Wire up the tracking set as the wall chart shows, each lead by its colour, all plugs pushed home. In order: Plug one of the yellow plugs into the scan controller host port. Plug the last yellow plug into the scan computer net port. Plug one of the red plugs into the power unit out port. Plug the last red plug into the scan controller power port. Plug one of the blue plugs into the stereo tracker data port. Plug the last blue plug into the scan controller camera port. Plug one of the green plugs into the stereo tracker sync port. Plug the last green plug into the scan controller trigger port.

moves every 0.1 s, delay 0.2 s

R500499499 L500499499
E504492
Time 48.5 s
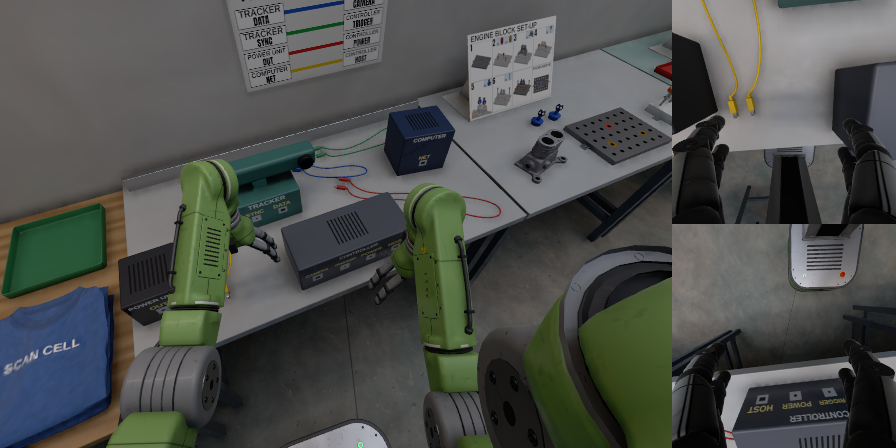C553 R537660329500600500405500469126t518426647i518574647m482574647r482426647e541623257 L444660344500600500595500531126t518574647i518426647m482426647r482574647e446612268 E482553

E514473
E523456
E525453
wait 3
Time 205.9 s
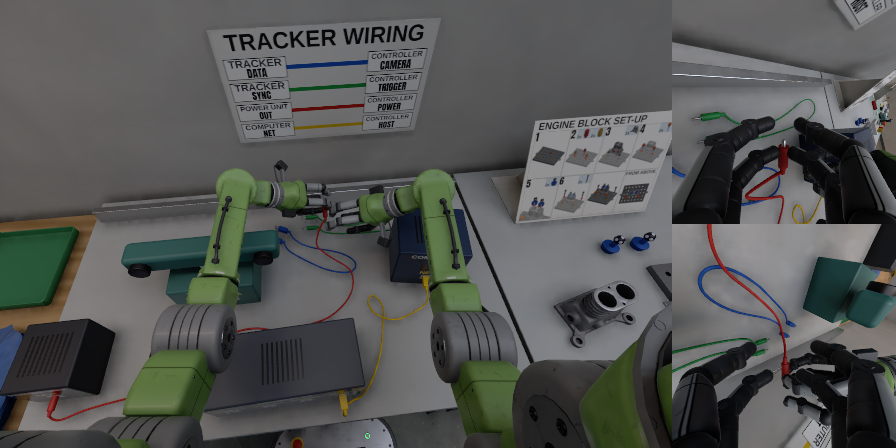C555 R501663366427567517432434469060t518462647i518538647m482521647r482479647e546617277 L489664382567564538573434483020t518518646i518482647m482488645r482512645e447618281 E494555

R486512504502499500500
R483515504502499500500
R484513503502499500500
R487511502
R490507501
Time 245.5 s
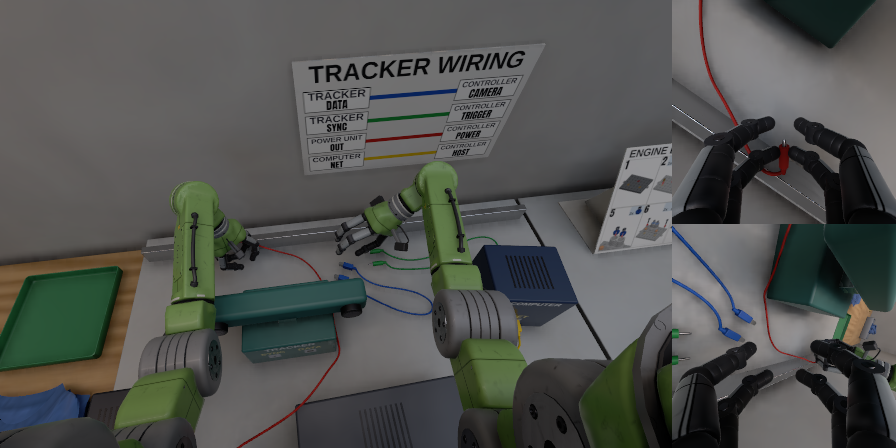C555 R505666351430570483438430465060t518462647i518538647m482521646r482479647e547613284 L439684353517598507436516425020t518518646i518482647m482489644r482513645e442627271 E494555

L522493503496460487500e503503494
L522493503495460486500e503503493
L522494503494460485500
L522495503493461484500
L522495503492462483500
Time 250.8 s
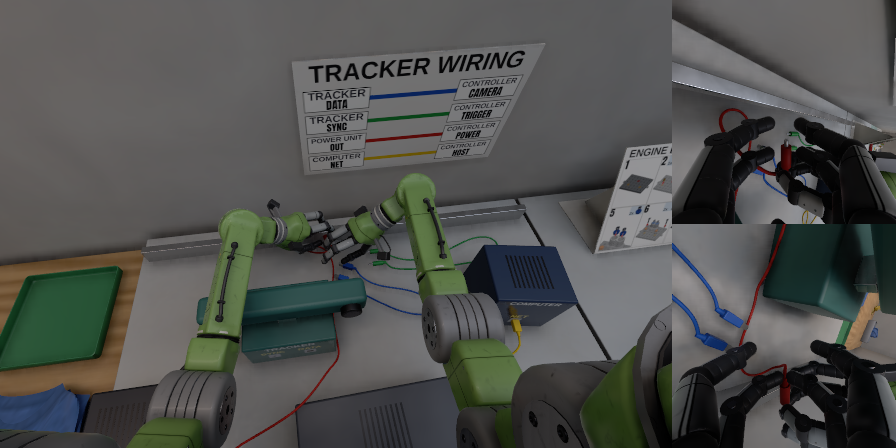C555 R496674349431570482439430464060t518462647i518538647m482509643r482492643e544617284 L488672363558569542567429523020t518518646i518482647m482480643r482523645e449627259 E494555

hold
Lm500502501r500498501
hold
hold
hold
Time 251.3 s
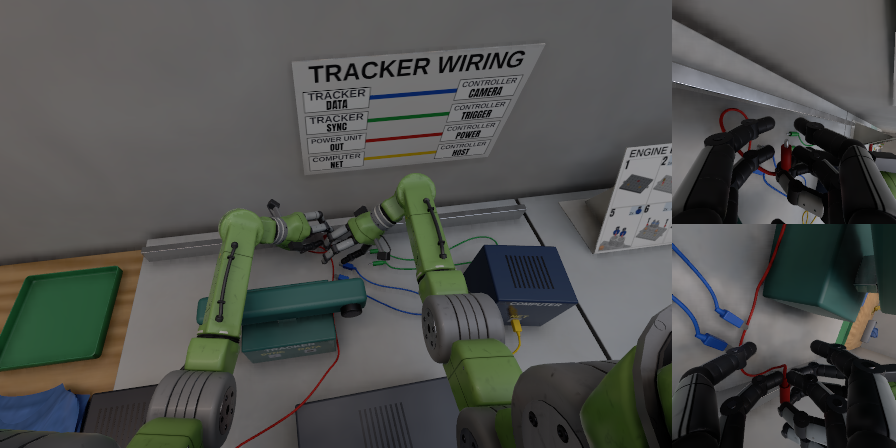C555 R496674349431570482439430464060t518462647i518538647m482509643r482492643e544617284 L488672363558569542567429523020t518518646i518482647m482482646r482518647e449627259 E494555

hold
hold
hold
hold
hold
L491490493
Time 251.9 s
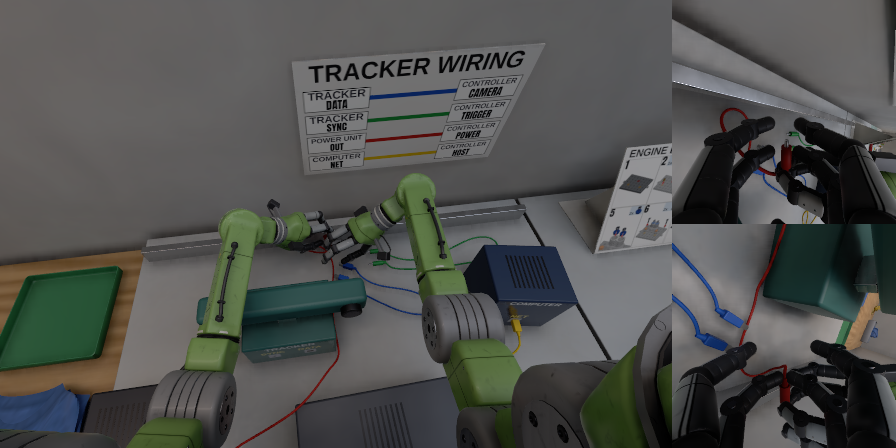C555 R496674349431570482439430464060t518462647i518538647m482509643r482492643e544617284 L488672363558569542567429523020t518518646i518482647m482482646r482518647e449627259 E494555

L480482487
L467479484
R502498498500500499500 L457481484e491499491
R513493500501501494500 L450486487e490500495
R526487503501503488500 L447492490
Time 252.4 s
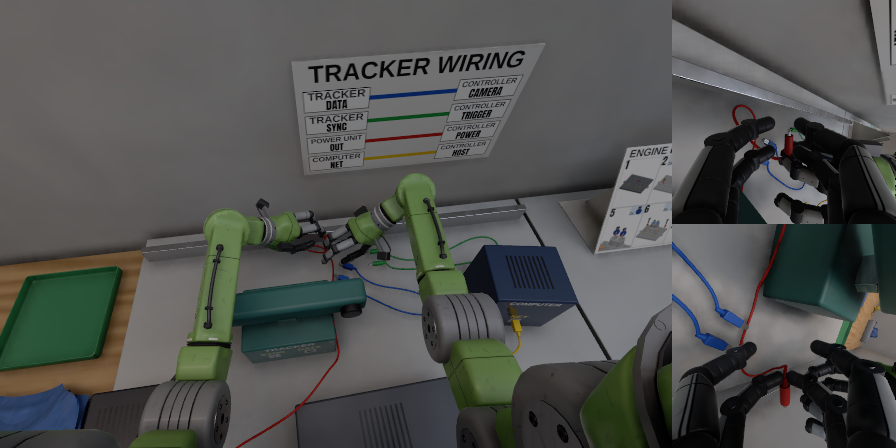C555 R496674349431570482439430464060t518462647i518538647m482509643r482492643e544617284 L479665359558569543567429523020t518518646i518482647m482482646r482518647e446627254 E494555

R535484504501505483500 L446495491
R538483503501506480500 L446495491
R537483503502507478500 L446495491
R535483503502507478500 L446495491
R534484503503508478500 L445495491
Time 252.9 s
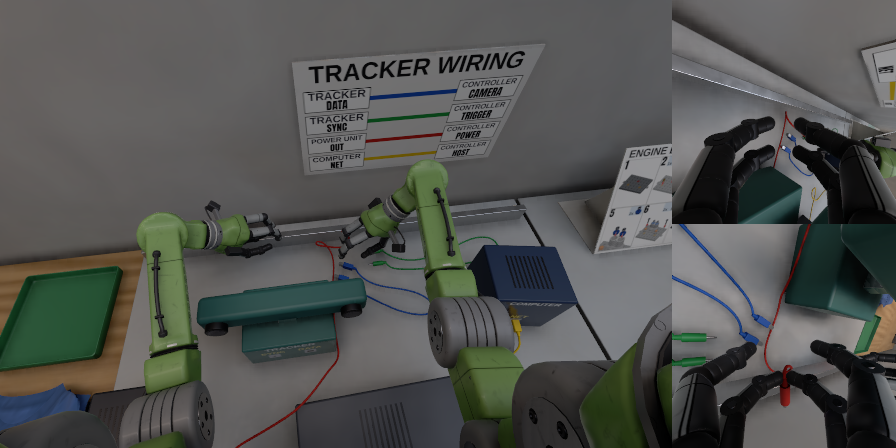C555 R512668351449585488421448468060t518462647i518538647m482509643r482492643e545612281 L452662354559569543567429523020t518518646i518482647m482482646r482518647e440625254 E494555

R534484503503508478500 L446495491
R535484503504508478500 L447496491
R537484504504507479500 L449496491
R536485503504506482500 L456496492
R532486502503505486500 L466497494e483495509
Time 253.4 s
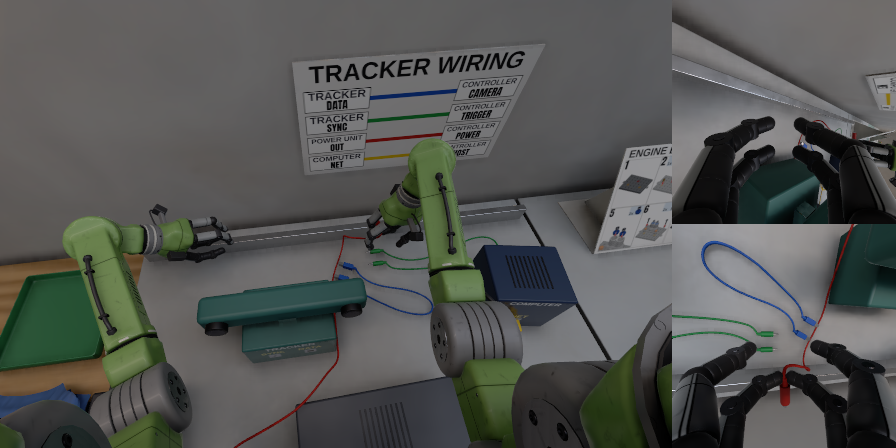C555 R531661354483599499404483479060t518462647i518538647m482509643r482492643e545609278 L425660350559569543566429523020t518518646i518482647m482482646r482518647e430621260 E494555

R520491501502503492500 L481498496e490499505
hold
hold
hold
hold
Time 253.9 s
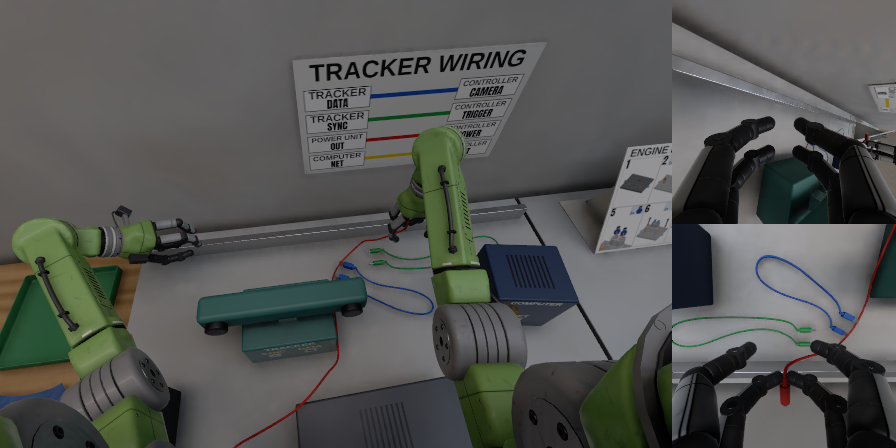C555 R542655355499600503401500484060t518462647i518538647m482509643r482492643e545608277 L413658348559569543567429523020t518518646i518482647m482482646r482518647e426619262 E494555

hold
B498501500
B490502500
B478505500
B465508501
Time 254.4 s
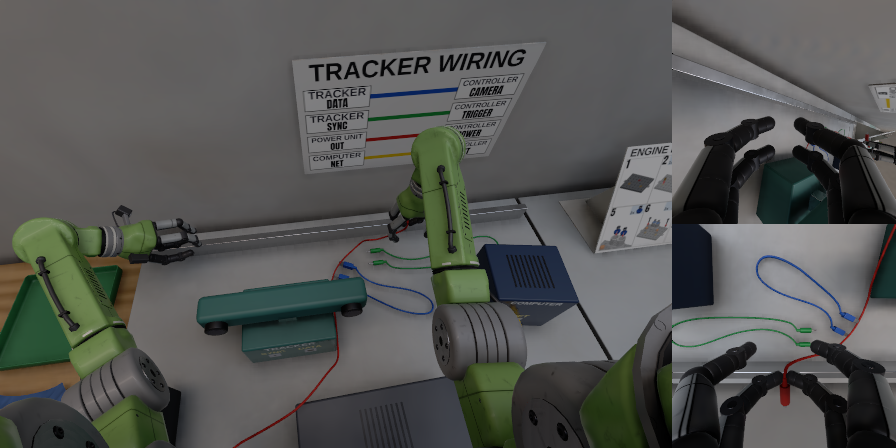C555 R542656355499600503401500484060t518462647i518538647m482509643r482492643e545608276 L413658347558569542567429523020t518518646i518482647m482482646r482518647e426619260 E494555

B454511501
B446512501
B439514501
B435515501
B433515501
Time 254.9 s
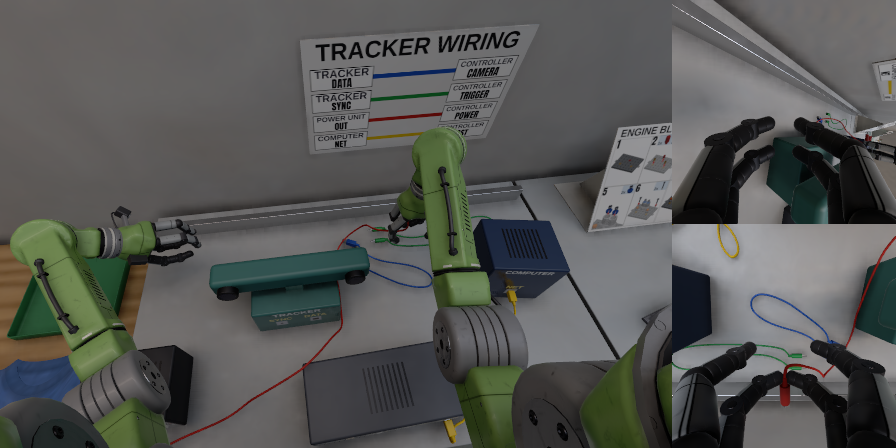C555 R542655354499600503401500484060t518462647i518538647m482509643r482492643e545608277 L413658347558569543567429523020t518518646i518482647m482482646r482518647e426619261 E494555

B433515501
B436514501
B441513501
B448512501
B456510501
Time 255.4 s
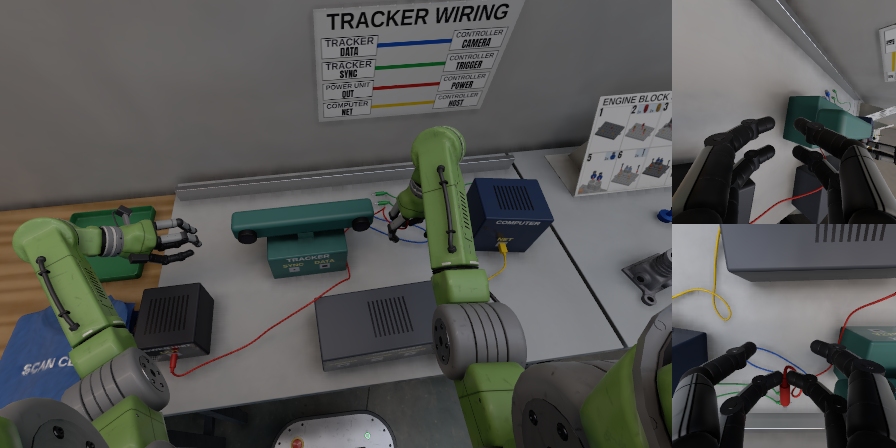C555 R542655356499600503401500484060t518462647i518538647m482509643r482492643e545608278 L413658348558569543567429523020t518518646i518482647m482482646r482518647e426619263 E494555

B466508501
B478505501
hold
hold
hold
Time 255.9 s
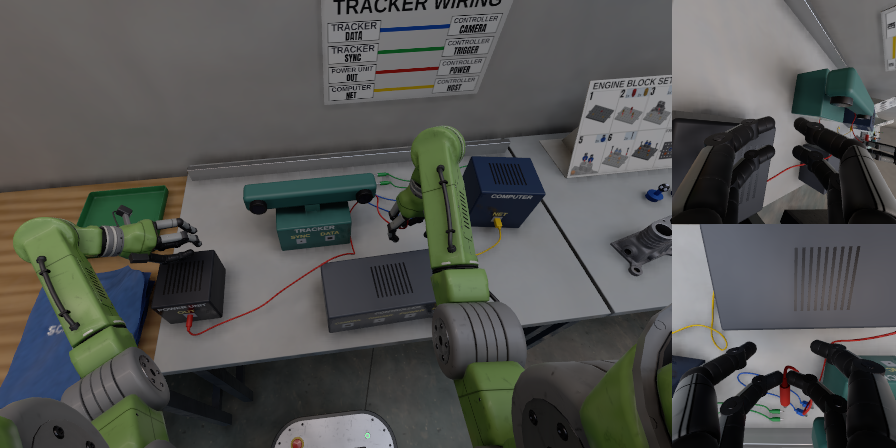C555 R542655356499600504401500484060t518462647i518538647m482509643r482492643e545608280 L413658349558569543567429523020t518518646i518482647m482482646r482518647e426619264 E494555

hold
hold
hold
hold
hold
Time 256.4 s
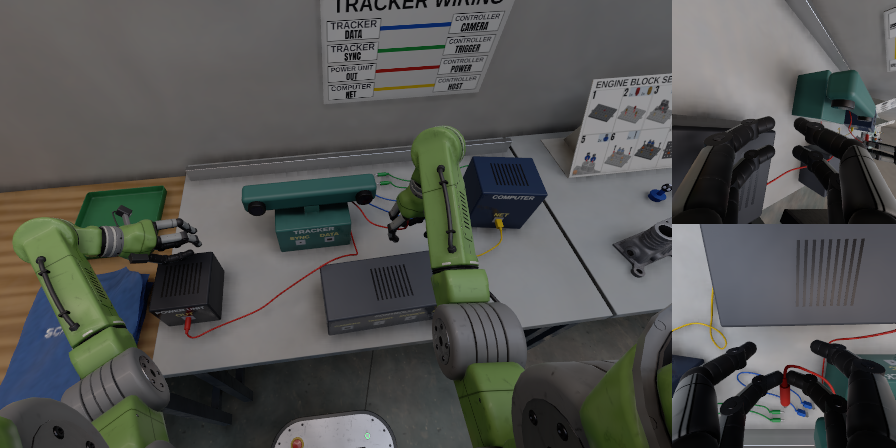C555 R542655355499600503401500484060t518462647i518538647m482509643r482492643e545608277 L413658347558569542567429523020t518518646i518482647m482482646r482518647e426619261 E494555

hold
hold
hold
hold
R486499496 Le500494500
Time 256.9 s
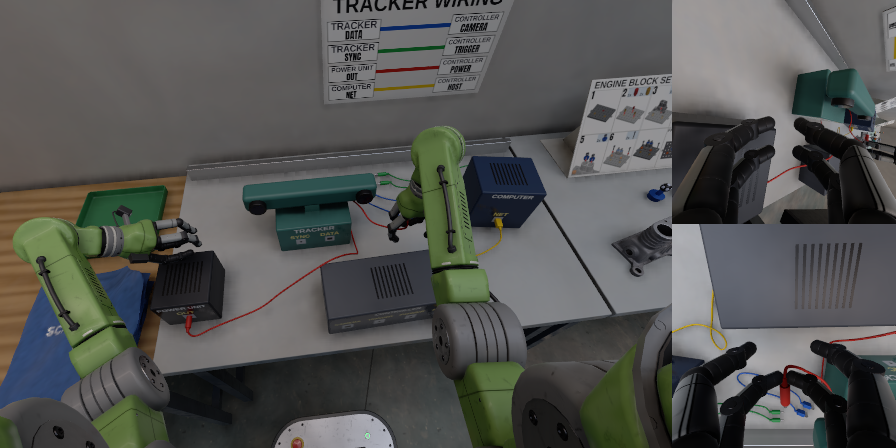C555 R542656355499600503401500484060t518462647i518538647m482509643r482492643e545608277 L413658348558569542567429523020t518518646i518482647m482482646r482518647e426619261 E494555

R470500494
R457501494
R452502494
R449500496
R450501495
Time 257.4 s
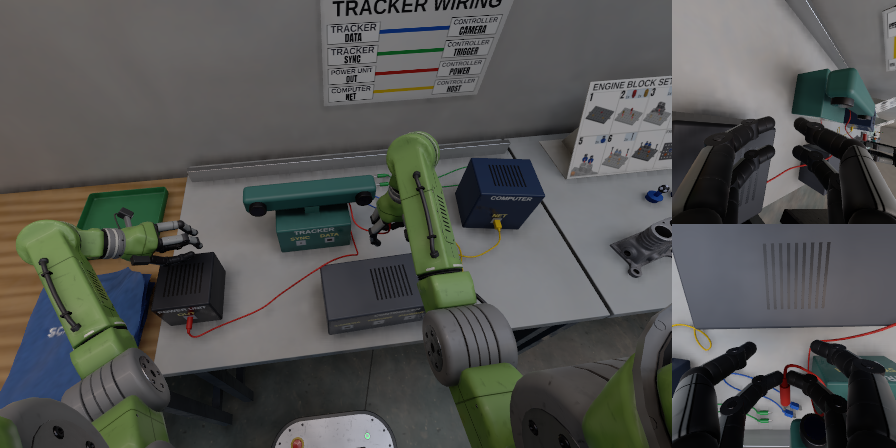C555 R526658354500600503401500484060t518462647i518538647m482509643r482492643e540608277 L413660348559569542567429523020t518518646i518482647m482482646r482518647e426619262 E494555

R450501494
R451501493
R451502491
R452505489500501501500
R454509485
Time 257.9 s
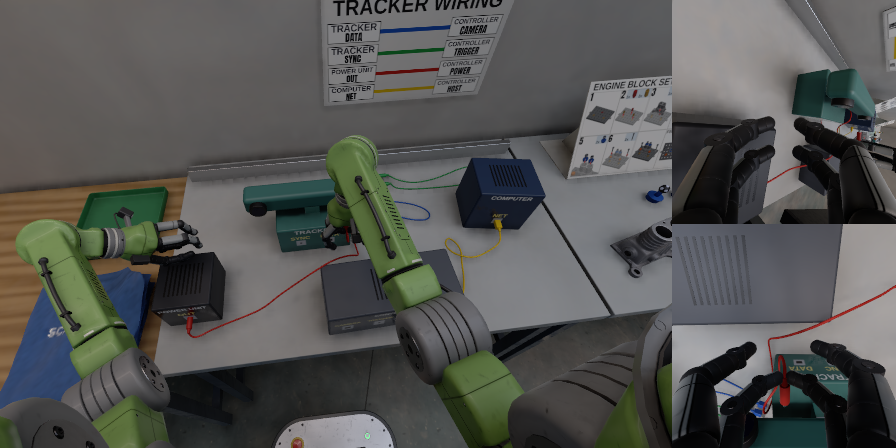C555 R500659351500600503401500484060t518462647i518538647m482509643r482492643e532606279 L413660348558569542567429523020t518518646i518482647m482482646r482518647e426619262 E494555

R456512481
R458515478
R460515477
R465514479
R472511483
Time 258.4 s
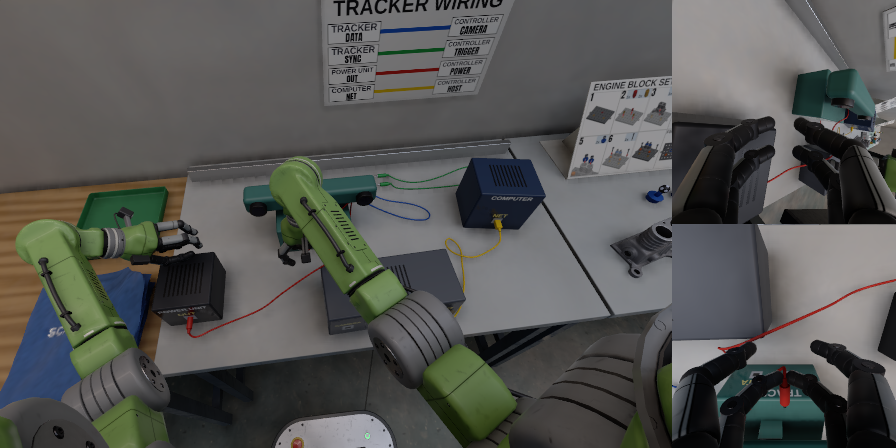C555 R477665341500600503401500485060t518462647i518538647m482509643r482492643e523607277 L413660348558569542567429523020t518518646i518482647m482482646r482518647e426619262 E494555

R484506490
hold
hold
R502499499
hold
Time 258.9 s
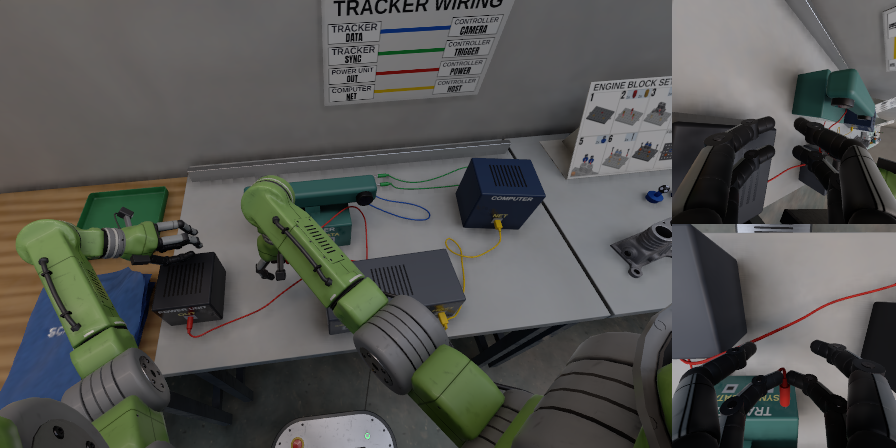C555 R469669337500600503401500485060t518462647i518538647m482509643r482492643e520608276 L413660348559569542567429523020t518518646i518482647m482482646r482518647e426619262 E494555

hold
hold
R502499499
hold
hold
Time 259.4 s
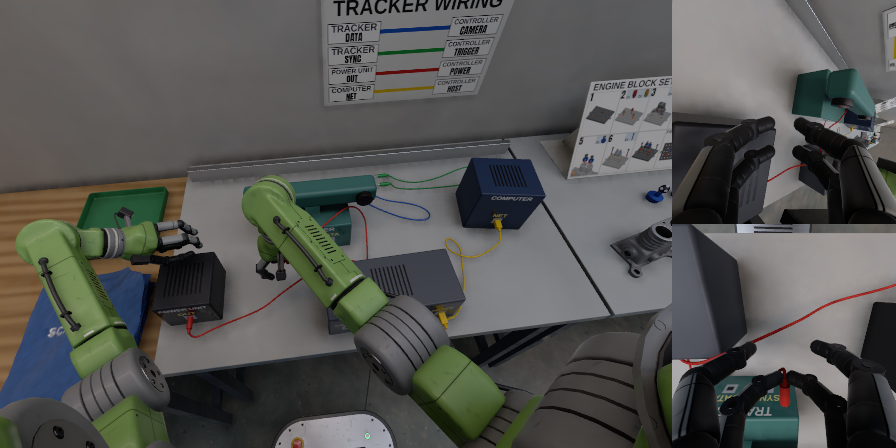C555 R469668337499600503401500485060t518462647i518538647m482509643r482492643e520608276 L413660348559569542567429523020t518518646i518482647m482482646r482518647e426619262 E494555

R501499499
hold
hold
B496500500
B486499500
B471498500
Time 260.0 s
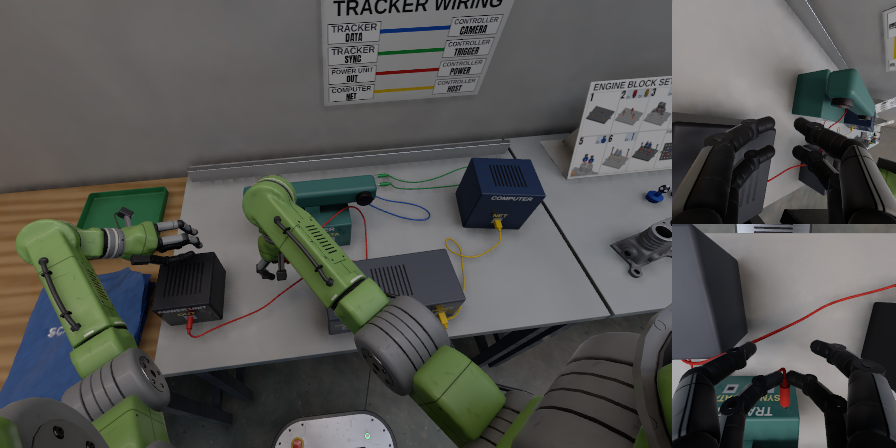C555 R469668337499600503401500485060t518462647i518538647m482509643r482492643e520608276 L413660348559569542567429523020t518518646i518482647m482482646r482518647e426619261 E494555

B457497500
B446497500
B439497500
B436496500
B436496500
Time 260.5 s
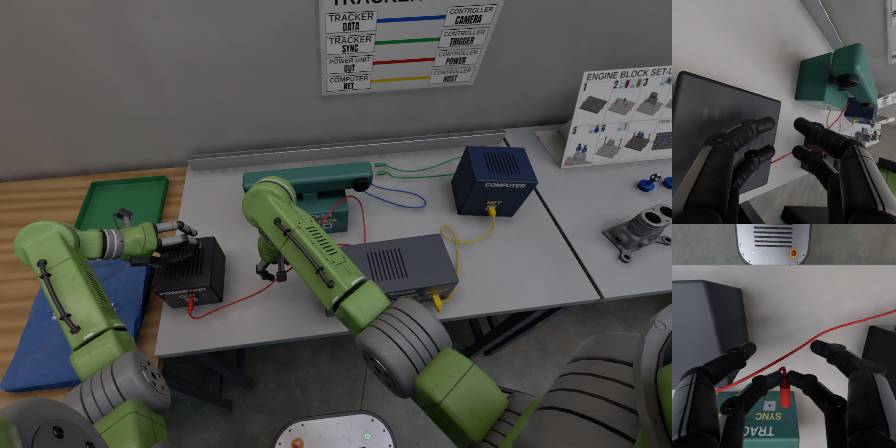C555 R470668335499600503401500485060t518462647i518538647m482509643r482492643e521608271 L413660346558569542567429523020t518518646i518482647m482482646r482518647e427619256 E494555

B440496501
B448497500
B459497500
B471498500
B486499500
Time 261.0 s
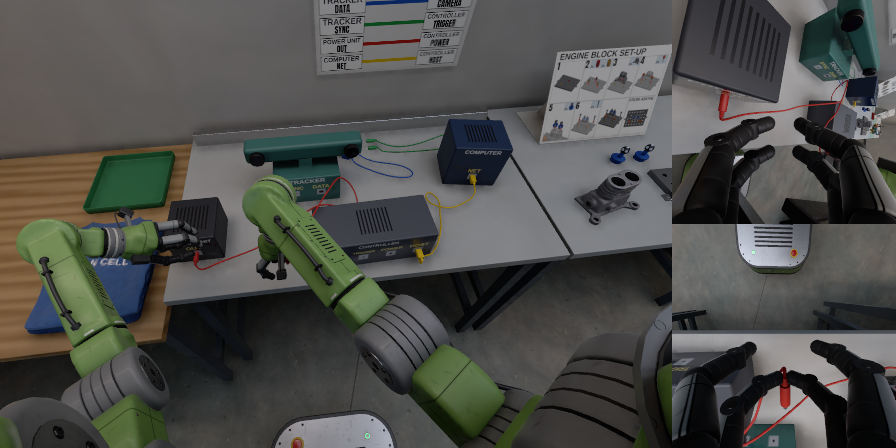C555 R469668338499600503401500485060t518462647i518538647m482509643r482492643e520608276 L413660349559569543567429523020t518518646i518482647m482482646r482518647e426619262 E494555

hold
hold
hold
hold
R502497496500500500500
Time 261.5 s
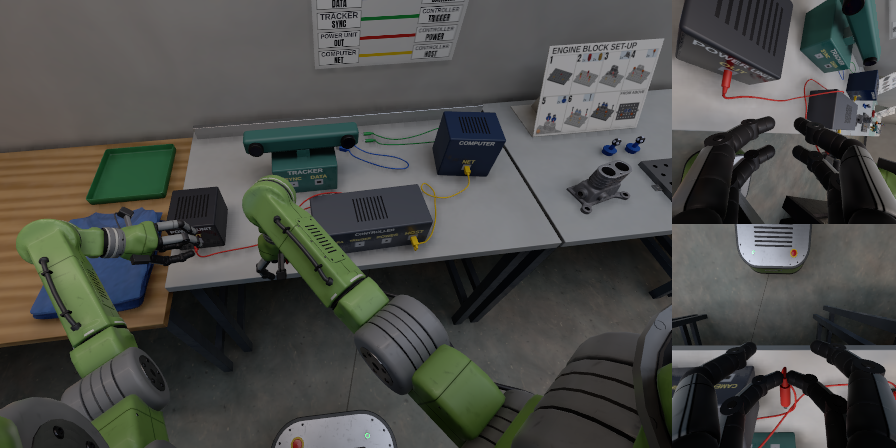C555 R469669337499600503401500485060t518462647i518538647m482509643r482492643e520608276 L413660348558569542567429523020t518518646i518482647m482482646r482518647e426619262 E494555

R502497494
hold
hold
hold
hold
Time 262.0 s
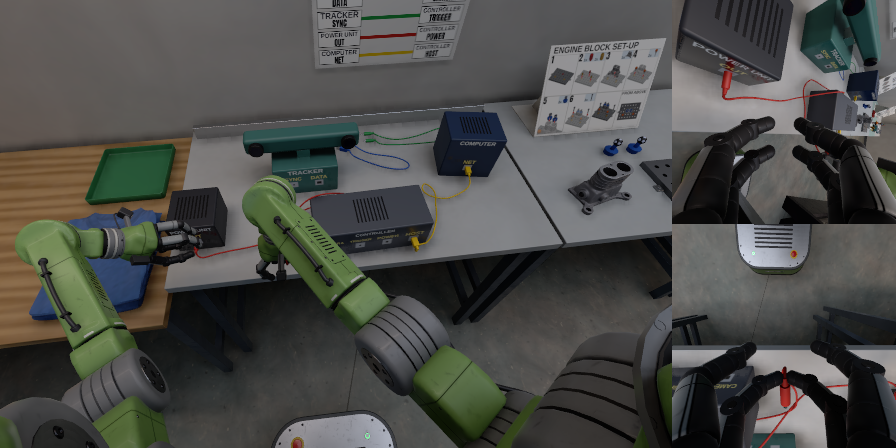C555 R469668337499600503401500485060t518462647i518538647m482509643r482492643e520608277 L413659348558569543567429523020t518518646i518482647m482482646r482518647e426619263 E494555

hold
hold
hold
R515502499
R530506501
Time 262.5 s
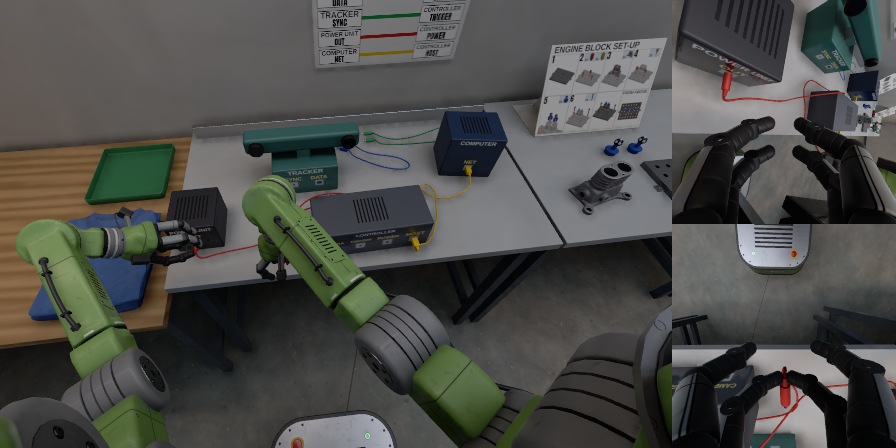C555 R469668337499600502401500485060t518462647i518538647m482509643r482492643e520608276 L413660348559569542567429523020t518518646i518482647m482482646r482518647e426619261 E494555

R544510502
R551512503
R554513503
R554512503
R554513503
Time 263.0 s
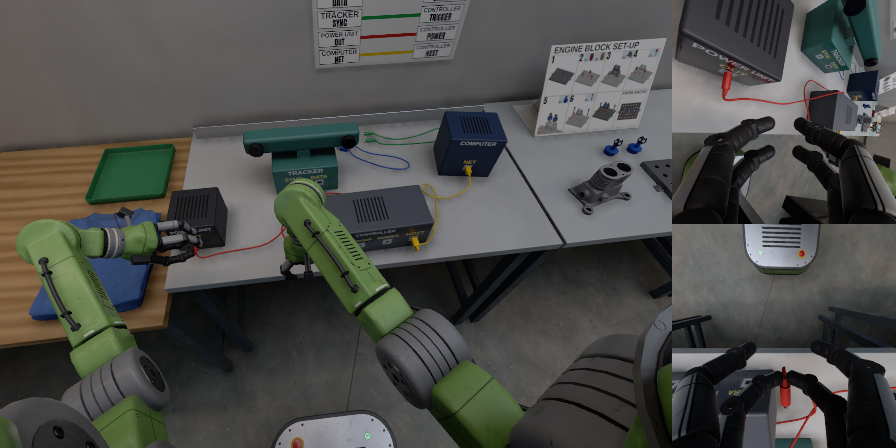C555 R488673338499600502401499485060t518462647i518538647m482509643r482492643e531612271 L413660348559569542567429523020t518518646i518482647m482482646r482518647e426619262 E494555

R553513503
R553513503
R553512503
R554513503
R552512503
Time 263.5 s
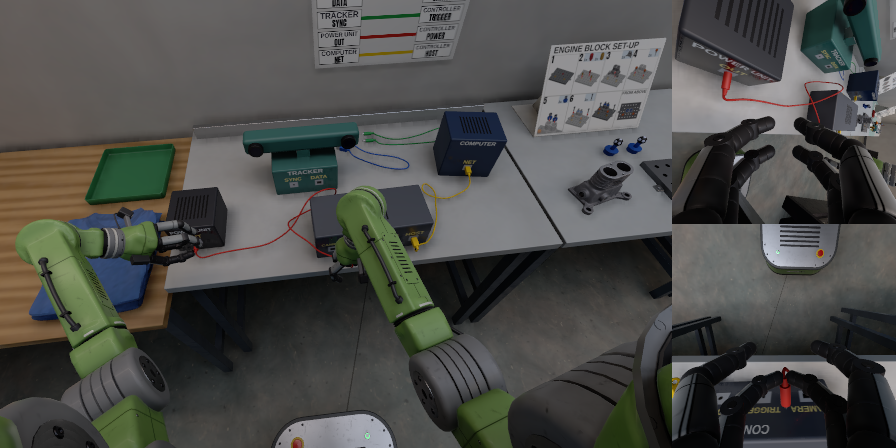C555 R514679341499600502401499485060t518462647i518538647m482509643r482492643e541617265 L413660348559569542567429523020t518518646i518482647m482482646r482518647e426619262 E494555

R545510502
R535508501
R520504500
R507501500
hold
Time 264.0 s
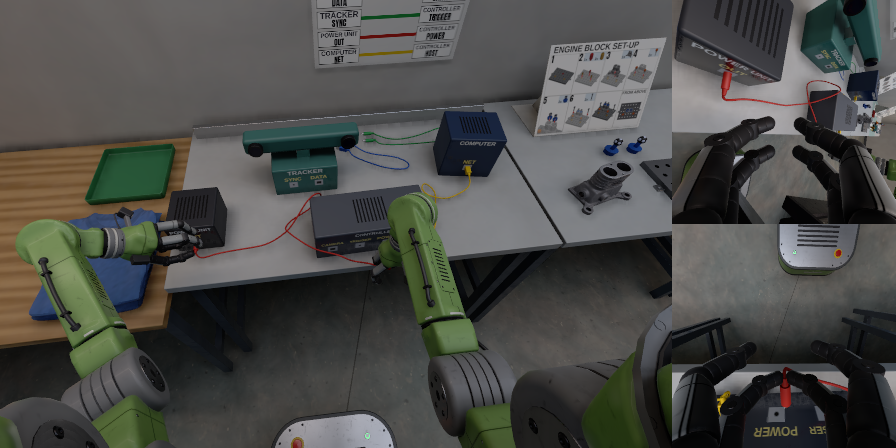C555 R536685342499600502401499485060t518462647i518538647m482509643r482492643e545619264 L413660348558569542567429523020t518518646i518482647m482482646r482518647e425619262 E494555

hold
hold
hold
R500503507
R500507513499501499500
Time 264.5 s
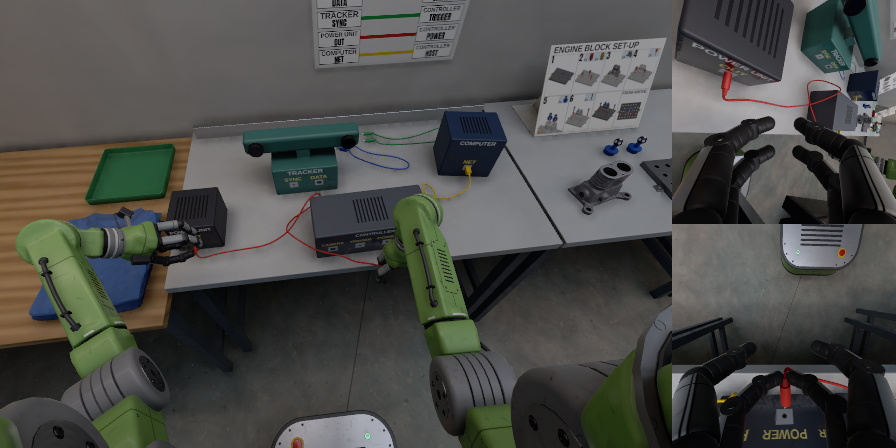C555 R537685342499600502401500485060t518462647i518538647m482509643r482492643e545619264 L413660348558569542567429523020t518518646i518482647m482482646r482518647e426619262 E494555

R499508515
R499507512
R500505509500500500500
R500503507
R500502503
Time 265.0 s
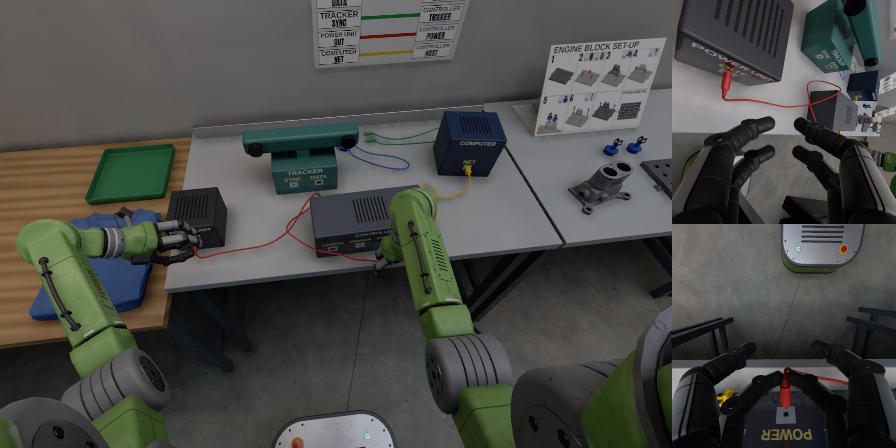C555 R536689348500600501401501486060t518462647i518538647m482509643r482492643e544619271 L413660348558569542567429523020t518518646i518482647m482482646r482518647e426619262 E494555

hold
R501499500
R501499500
hold
R500500501
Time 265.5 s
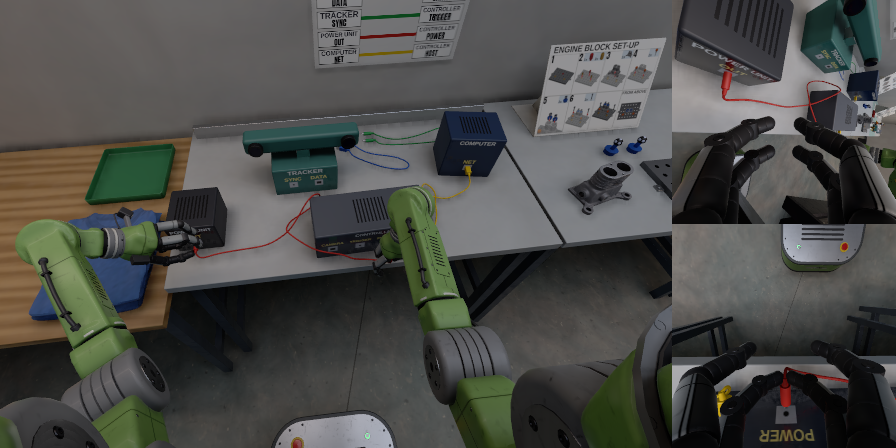C555 R536689350500600501401501486060t518462647i518538647m482509643r482492643e544619273 L413660348558569542567429523020t518518646i518482647m482482646r482518647e426619262 E494555

R500499502501501500500
R500499503
R500500503501500500500
R500500503
R500499503
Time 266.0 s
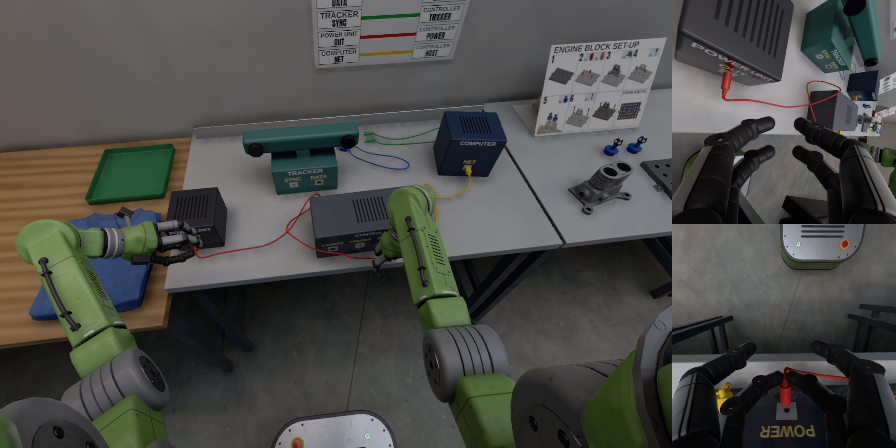C555 R536689351500600502401501486060t518462647i518538647m482509643r482492643e544619274 L413660348558569542567429523020t518518646i518482647m482482646r482518647e426619262 E494555

R500499503
R500499503
hold
R500498502501500501500
hold
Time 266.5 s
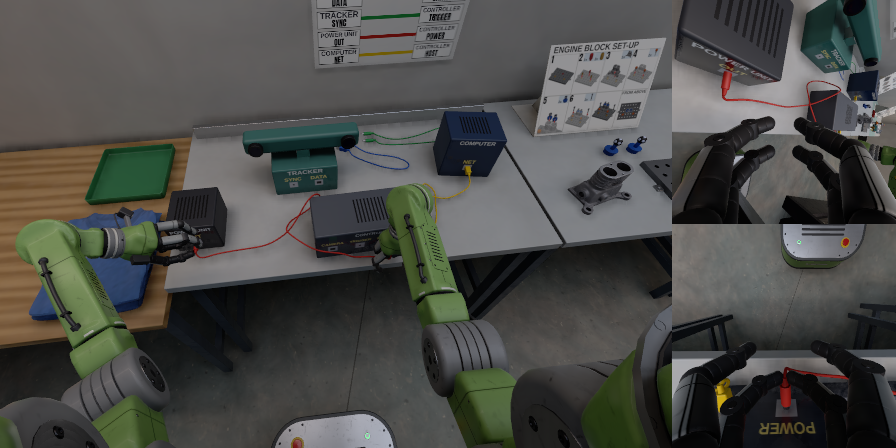C555 R536690353501600502401501486060t518462647i518538647m482509643r482492643e543619275 L413660348558569543567429523020t518518646i518482647m482482646r482518647e426619262 E494555

hold
R500499503
R500499505
R499498506
R499497507
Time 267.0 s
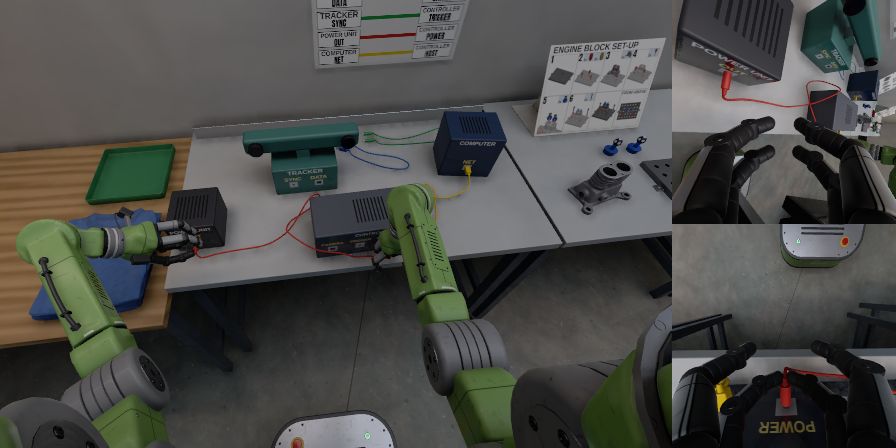C555 R536690354500600502401500486060t518462647i518538647m482509643r482492643e543619276 L413660348558569542567429523020t518518646i518482647m482482646r482518647e426619262 E494555

R499497508
R499496509
R499496510
R498495511
hold
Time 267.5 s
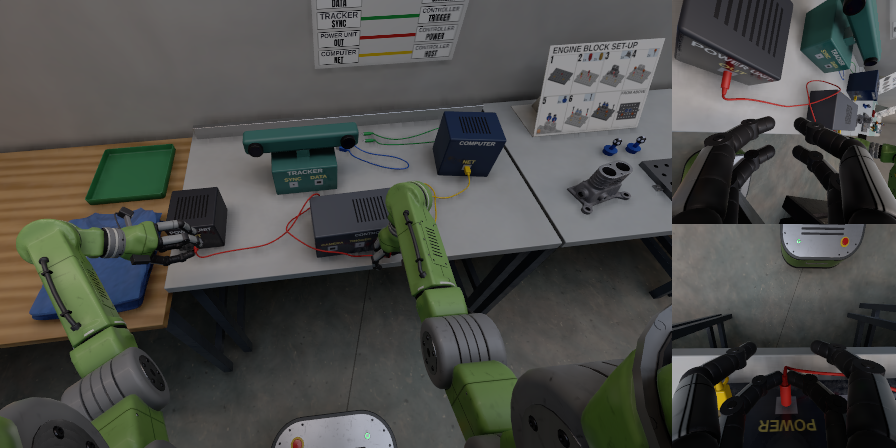C555 R536690356500600502401500486060t518462647i518538647m482509643r482492643e543619279 L413660348558569543567429523020t518518646i518482647m482482646r482518647e425619263 E494555

R499496507
hold
hold
R499497504
R500497502
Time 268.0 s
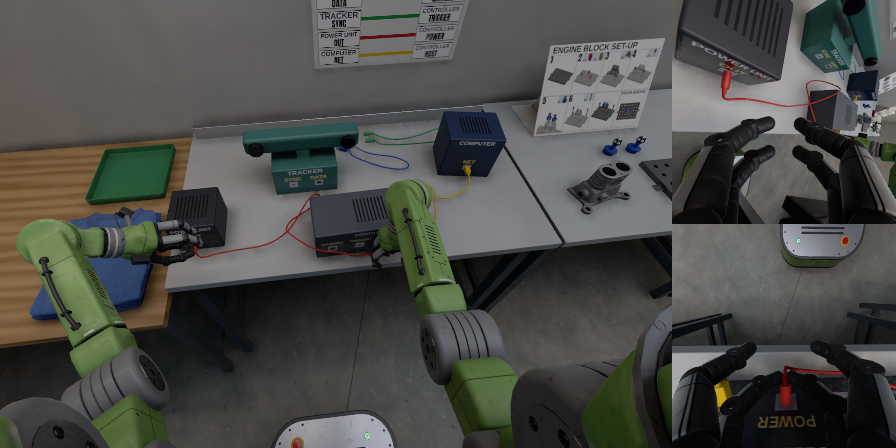C555 R535690356500600502401500486060t518462647i518538647m482509643r482492643e543618279 L413660348558569543567429523020t518518646i518482647m482482646r482518647e425619263 E494555

R500498500
R501499498
hold
R500498498
hold
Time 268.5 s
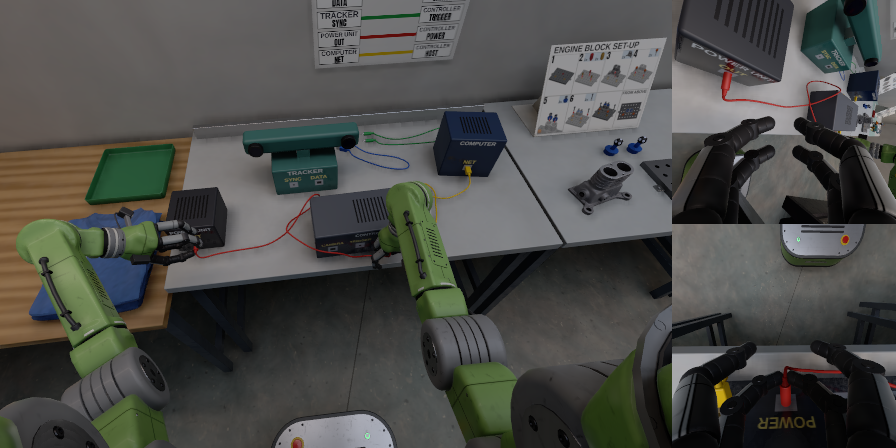C555 R536690355500600503401500486060t518462647i518538647m482509643r482492643e543619276 L413660348558569542567429523020t518518646i518482647m482482646r482518647e426619262 E494555

hold
Rm500504499r500495500
Rm500508499r500491499
Rm500508498r500492498
R501500499m500509499r500490500
